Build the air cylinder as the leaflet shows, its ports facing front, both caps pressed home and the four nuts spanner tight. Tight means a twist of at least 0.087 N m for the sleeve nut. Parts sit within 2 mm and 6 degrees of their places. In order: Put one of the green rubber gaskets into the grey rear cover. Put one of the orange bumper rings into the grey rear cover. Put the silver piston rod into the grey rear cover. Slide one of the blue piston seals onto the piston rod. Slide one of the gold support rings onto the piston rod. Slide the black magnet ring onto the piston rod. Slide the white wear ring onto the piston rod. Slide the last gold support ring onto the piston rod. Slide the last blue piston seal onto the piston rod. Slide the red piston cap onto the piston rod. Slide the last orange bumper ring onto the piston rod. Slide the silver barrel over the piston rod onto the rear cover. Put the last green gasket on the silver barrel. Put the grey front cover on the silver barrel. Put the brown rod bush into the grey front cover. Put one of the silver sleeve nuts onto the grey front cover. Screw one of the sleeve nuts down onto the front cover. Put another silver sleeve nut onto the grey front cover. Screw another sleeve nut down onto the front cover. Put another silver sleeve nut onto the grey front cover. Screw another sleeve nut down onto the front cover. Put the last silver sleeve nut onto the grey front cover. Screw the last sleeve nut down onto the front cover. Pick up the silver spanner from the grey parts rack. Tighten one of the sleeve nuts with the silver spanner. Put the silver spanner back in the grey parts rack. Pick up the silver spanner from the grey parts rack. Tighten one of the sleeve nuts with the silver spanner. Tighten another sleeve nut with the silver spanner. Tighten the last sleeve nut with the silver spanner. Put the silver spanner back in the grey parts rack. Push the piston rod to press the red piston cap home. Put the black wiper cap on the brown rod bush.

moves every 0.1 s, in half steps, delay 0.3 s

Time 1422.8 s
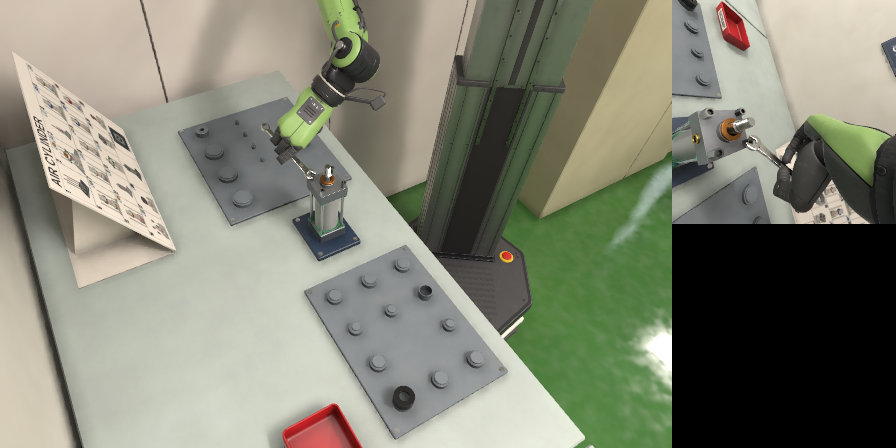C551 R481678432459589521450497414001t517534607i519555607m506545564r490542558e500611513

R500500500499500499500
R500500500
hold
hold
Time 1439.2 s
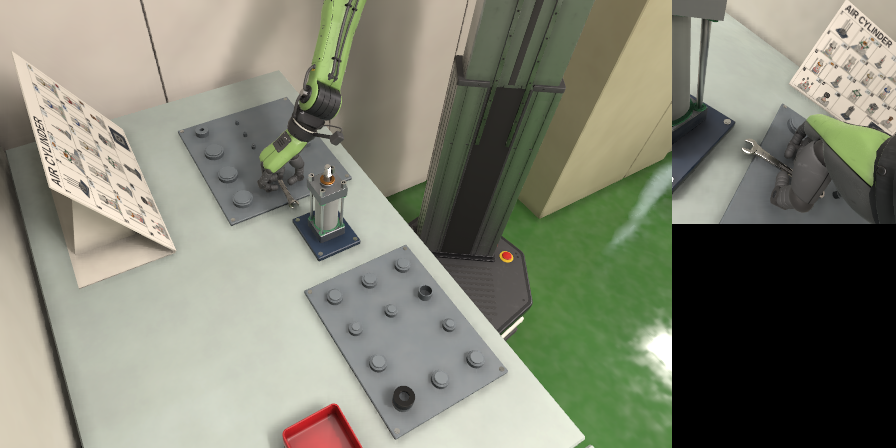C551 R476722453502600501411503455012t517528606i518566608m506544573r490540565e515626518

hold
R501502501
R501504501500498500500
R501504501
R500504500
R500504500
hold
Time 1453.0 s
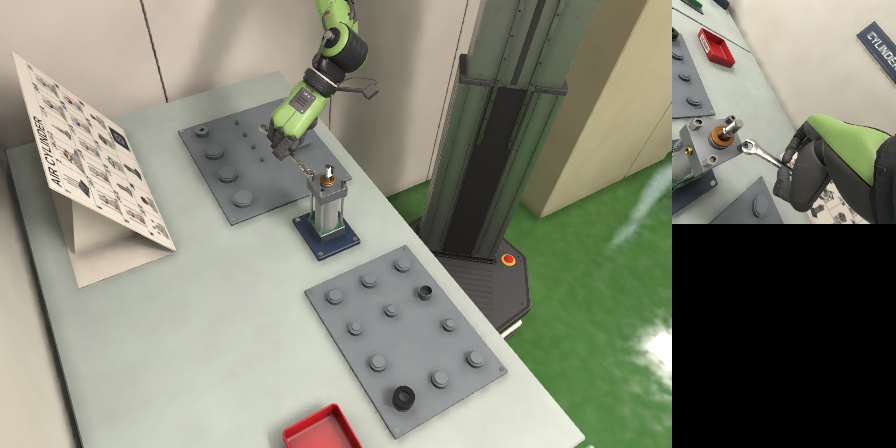C551 R480678433469595505445487417001t518534607i519555607m507545565r490542558e500611521

R501500499
R500498497503502503500
R501498496504500504500
R501498496504500504500
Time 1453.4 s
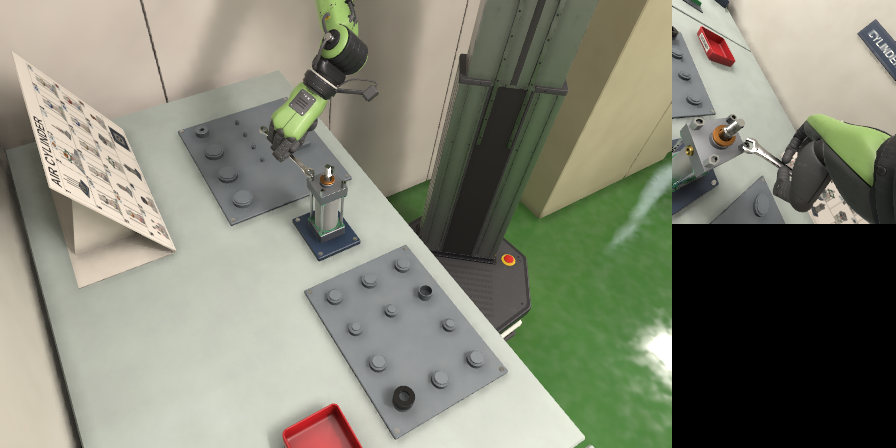C551 R480679433469595506445487417001t518534607i519555607m507545565r490542558e501612521

R503498497507500504500
R503498497507500504500
R503496497507500504500
R501498499507500504500
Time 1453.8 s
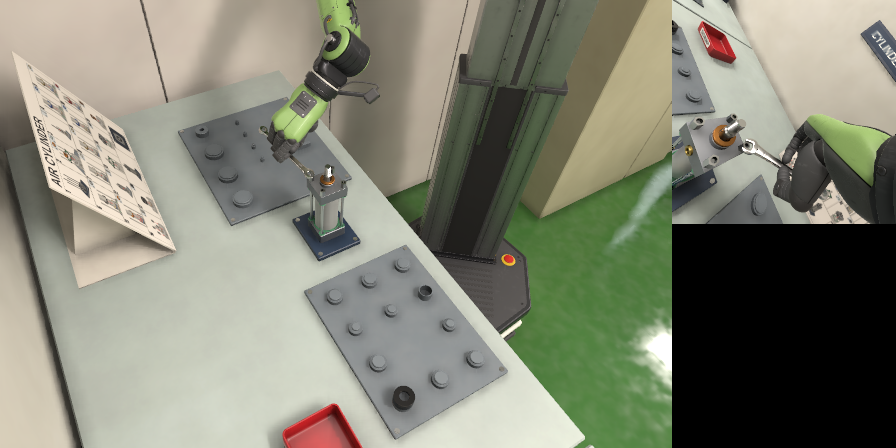C551 R480679432467594509445489417001t518534607i519555607m507545565r490542558e502615519

R501498499507500504500
R500500500506500503500
R500500500504500501500
hold
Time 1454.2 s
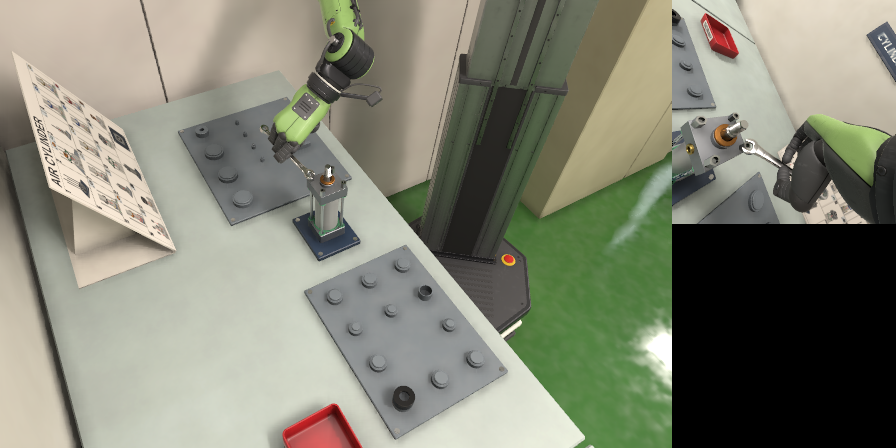C551 R480678432465592514446492416001t518534607i519555607m507545565r490542558e504619518

R501500501
R501500501499500499500
hold
R500500500
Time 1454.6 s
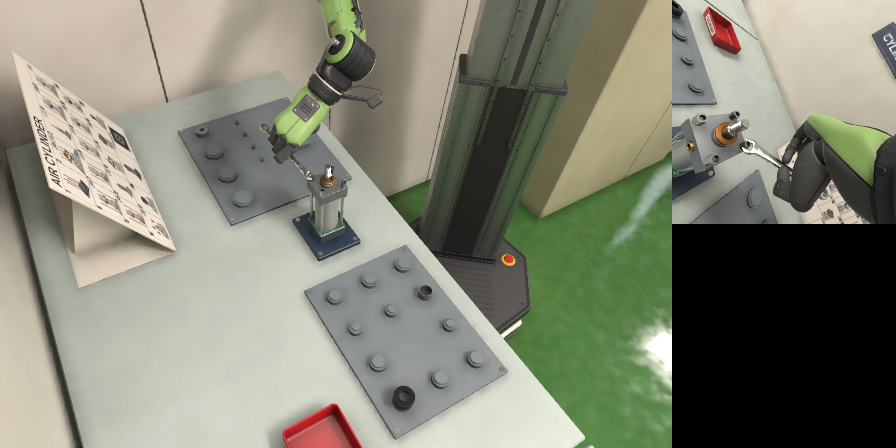C551 R480678432464592517446494416001t518534607i519555607m507545565r490542558e505619517

hold
hold
R500502500499498499500
R500502500496498499500
R500502500496498499500
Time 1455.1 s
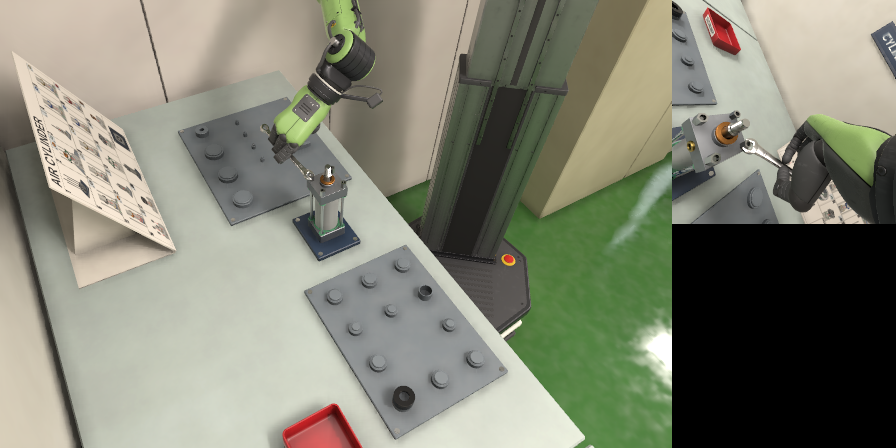C551 R480678432464592516446493416001t518534607i519555607m507545565r490542558e505619518

R503502500
hold
hold
R503502500499502499500
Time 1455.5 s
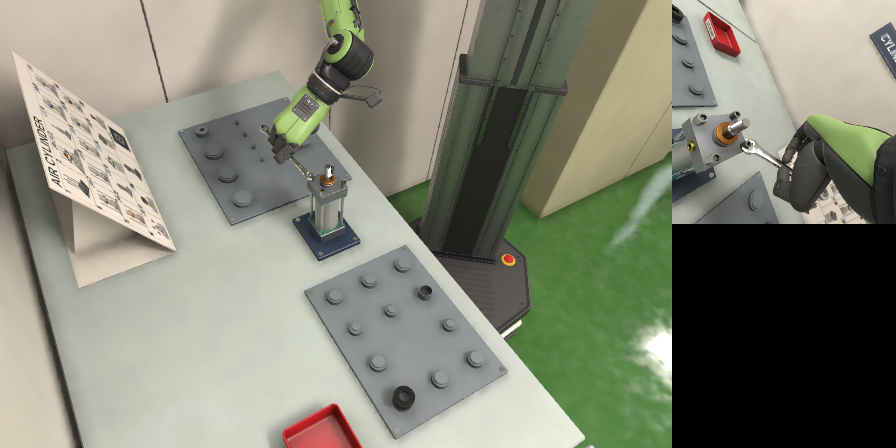C551 R480679432465593514447492416001t518534607i519555607m507545565r490542558e504618518

R501502501499504499500
R503502503500508497500
R504502504500512497500
R505502507498518496500
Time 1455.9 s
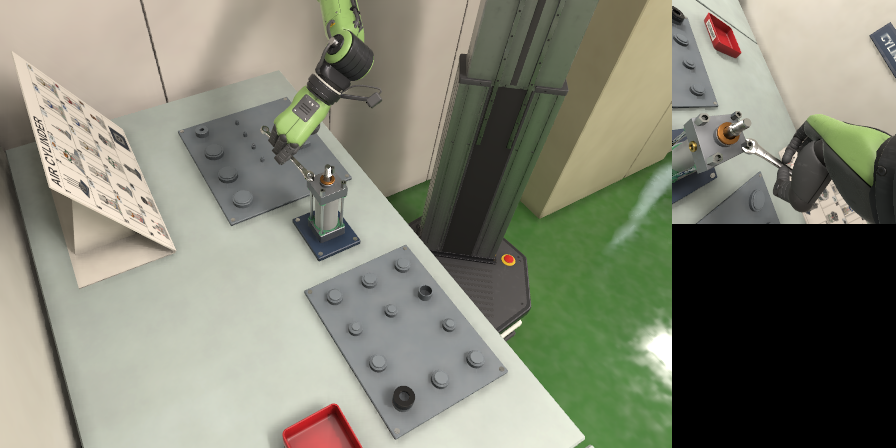C551 R480679432465593513446492416001t518534607i519555607m507545565r490542558e504618518

R505502507497522495500
R506502508495526493500
R508502512495528493500
R509502511495528493500
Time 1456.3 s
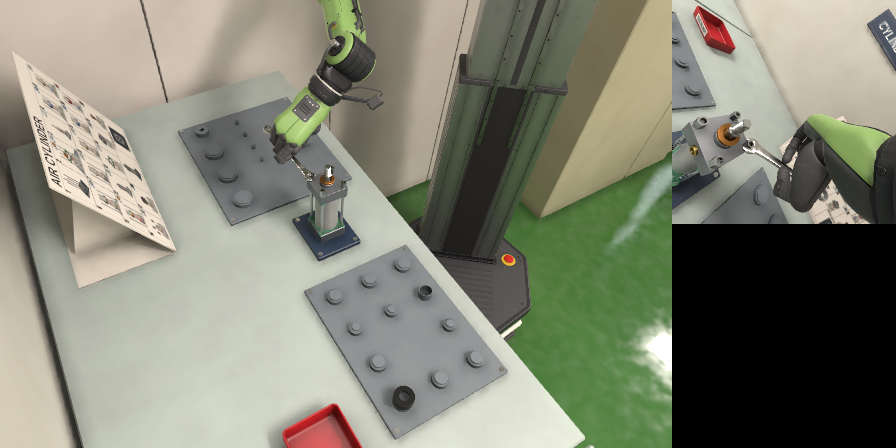C551 R481680433470594516437493422001t517534607i519555607m507545565r490542558e506621517

R509504511495528493500
R509504511494530492500
R510504509493530493500
R509502508494528495500
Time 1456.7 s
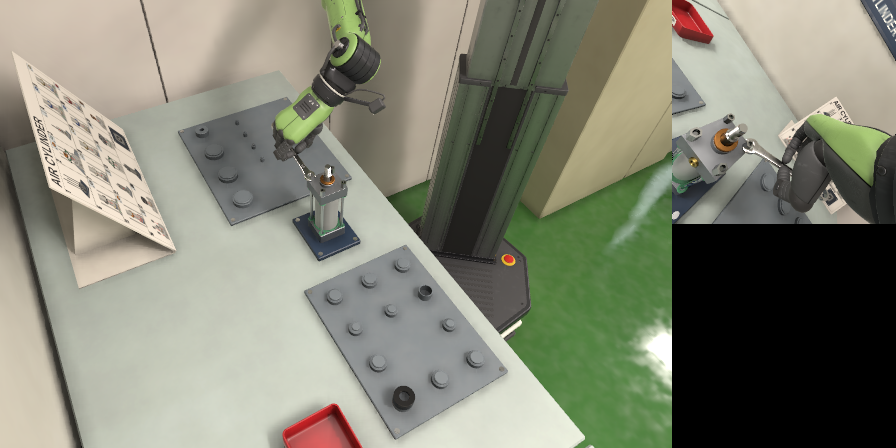C551 R483681436478596518423494437001t517534607i519555607m507545565r490542558e508624516

R512504508494528495500
R512504508493528493500
R512504508491528495500
R512504508491528495500
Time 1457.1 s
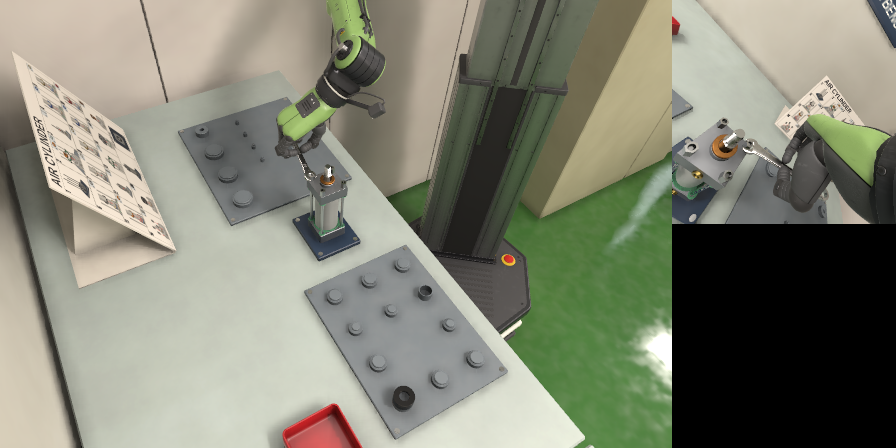C551 R485682437486598517411495454001t517534607i519555607m507545565r490542558e511627515

R513504506491530495500
R513506506488530495500
R514506505488528495500
R513506504490524496500
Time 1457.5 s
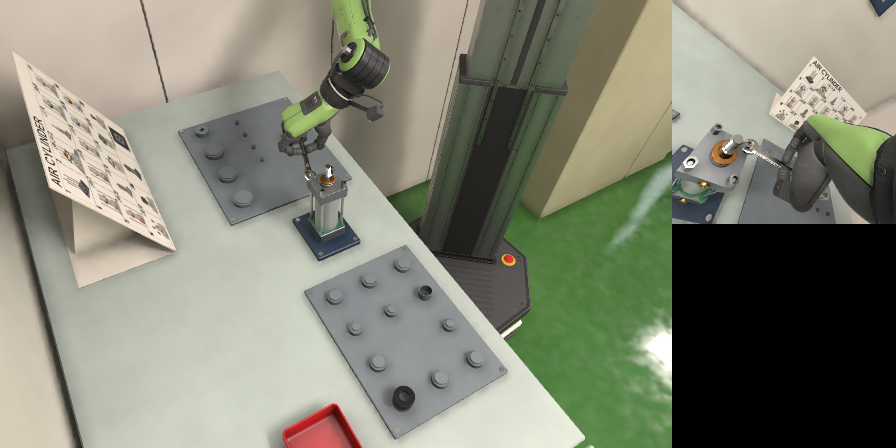C551 R488683439494599512403497474001t517534607i519555607m507545565r490542558e513629514

R511504502491520498500
R507504501494514497500
R504502501496508499500t501505498i500497499
hold
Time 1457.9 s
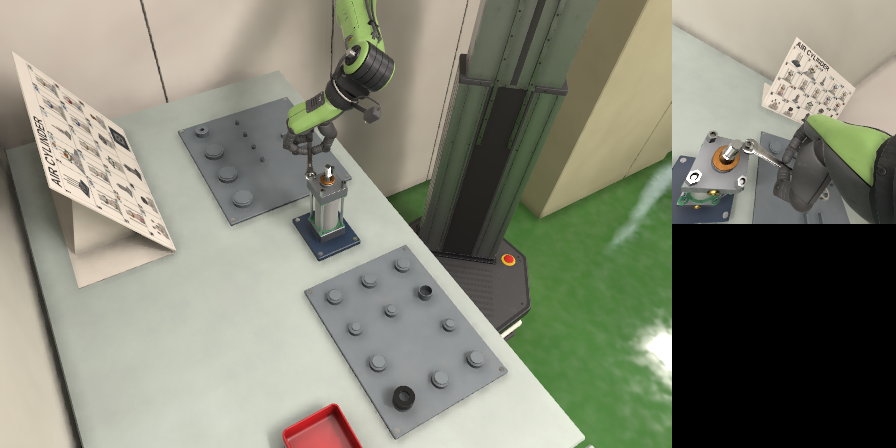C551 R491684440498600506400499492001t517534607i519555607m507545565r490542558e515631513

hold
hold
hold
hold
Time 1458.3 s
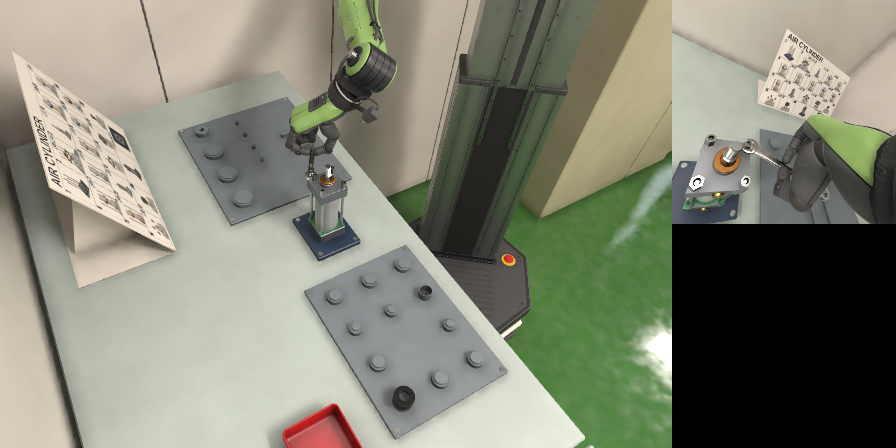C551 R492685440500600503400500499000t518535607i519555608m507545565r490542558e516631513

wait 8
R503500500500504500500
R506498500499508499500
R508500500497514497500
R511502499496518496500
R513502498496524496500
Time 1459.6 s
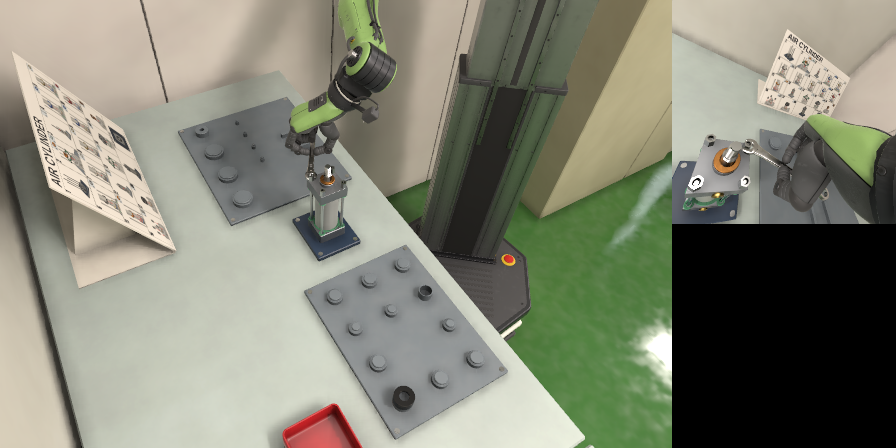C551 R492684440500600503400500500000t518535607i519555608m507545565r490542558e516632513

R514500499496528496500
R515500498496528496500
R515502498496528496500
R515502495498530496500
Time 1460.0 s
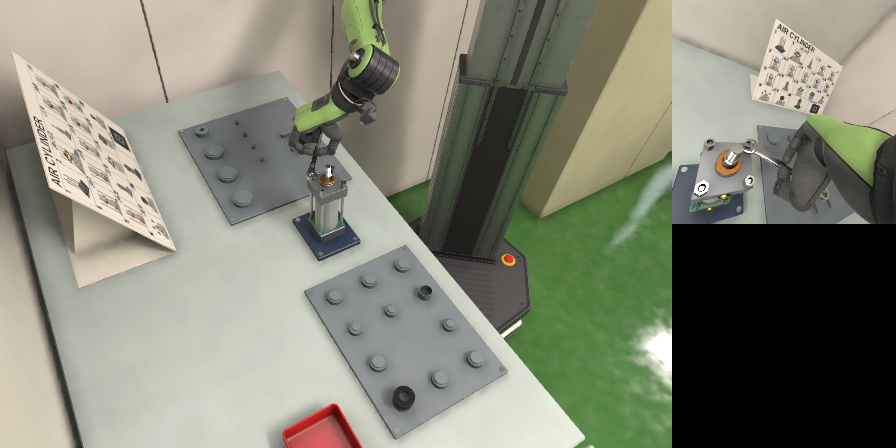C551 R494685439503600499401503515000t518535607i519555608m507545565r490542558e519634510

R515500495501528496500
R514498494501526496500
R511500494500524497500
R511502494494524500500
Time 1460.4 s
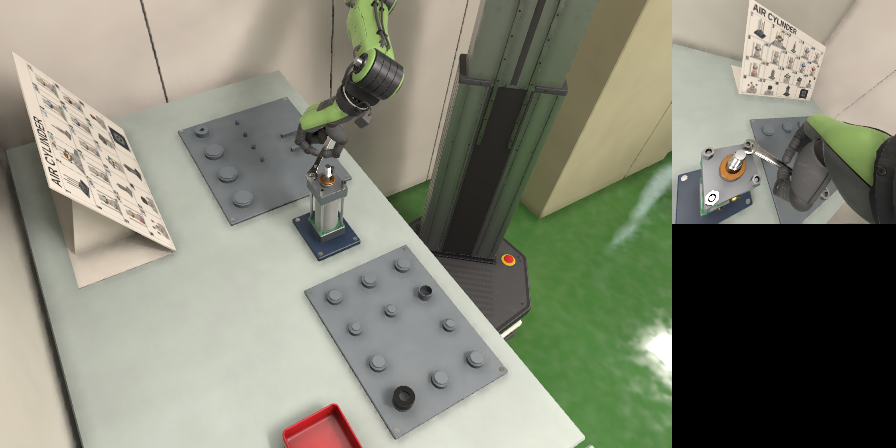C551 R498685439505600496407506535000t518535607i519555608m507545565r490542558e522638505

R511504494489524501500
R511504494487522502500
R510504495490518502500
R507504495493512502500
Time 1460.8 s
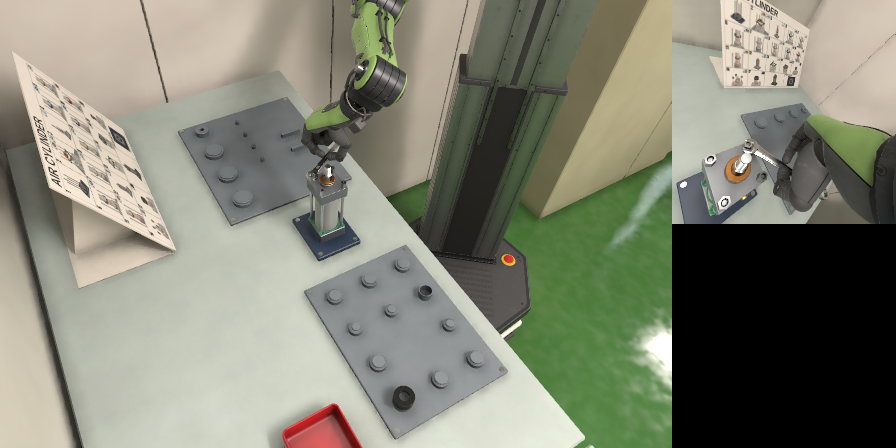C551 R500685438506600494413508549000t517535607i519555608m507545565r490542558e524639502

R505504497496508502500
R501502499497504500500
R501500499500502500500
hold
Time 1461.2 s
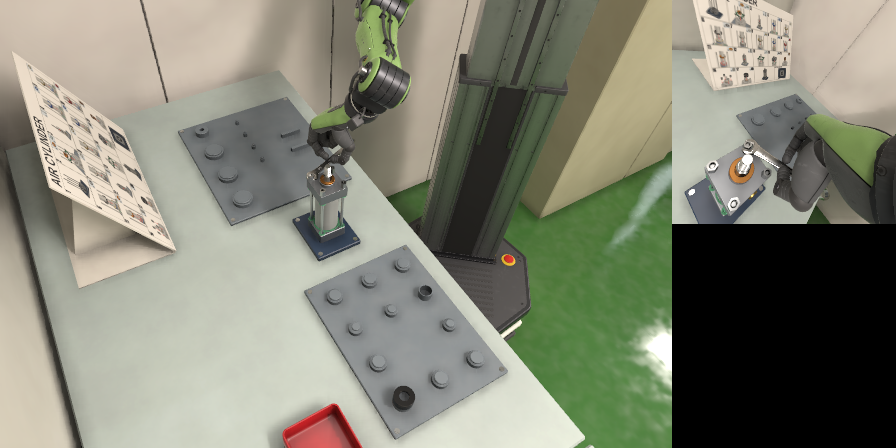C551 R502686436503599486421511560000t517535607i519555607m507545565r490542558e526641502

hold
hold
R500500500
hold
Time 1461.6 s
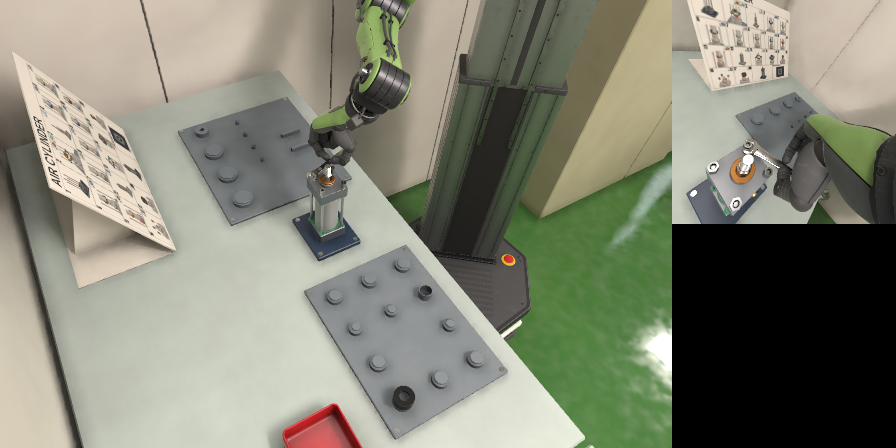C551 R502686436503599485422511561000t517535607i519555608m507545565r490542558e526641501

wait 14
R500500500501498499500
R499498501503494500500
R497498503504492498500
R497496503504490498500
R497496503503494500500
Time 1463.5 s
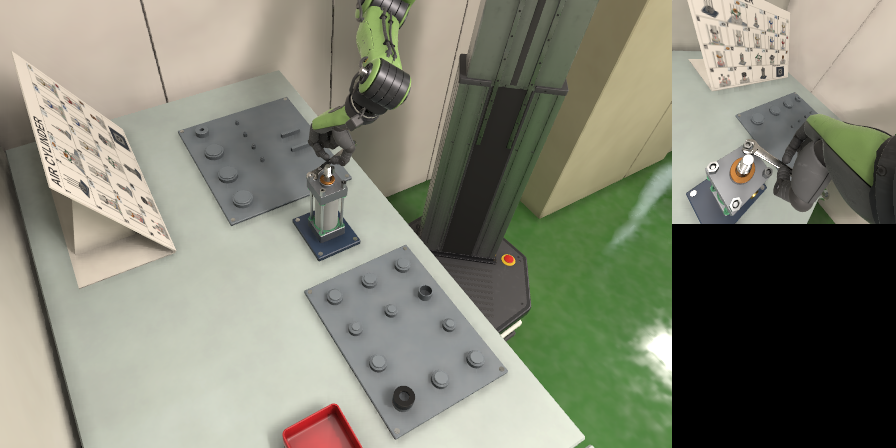C551 R502686436503599486421511560000t518535607i519555608m507545565r490542558e526640502

R499496504501496501500
R500496506
R503496505499500501500
R503494505499498501500
